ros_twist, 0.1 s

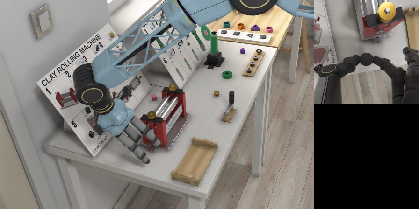R 892 -56 81, -20 -28 -94, -78 62 -2, 28, tips 0 -27 175, 30 96 176, 0 24 177, -30 95 176. Base. Camera 706 915 917, 7 -80 -59, -100 -1 -9

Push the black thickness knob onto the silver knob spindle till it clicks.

twist: {linear: {x: -0.035, y: 0.012, z: 0.065}, angular: {x: 0.43, y: -0.61, z: -1.59}}
gripper: {position: 0.012}
thumb: {thumb_x: 0.000, thumb_y: 0.021, thumb_z: -0.010}
index: {index_x: 0.000, index_y: -0.011, index_z: 0.003}
middle: {middle_x: 0.000, middle_y: -0.027, middle_z: -0.016}
ring: {ring_x: 0.000, ring_y: 0.000, ring_z: 0.000}
cmd_vel: {linear: {x: 0.000, y: 0.000}, angular: {z: 0.00}}
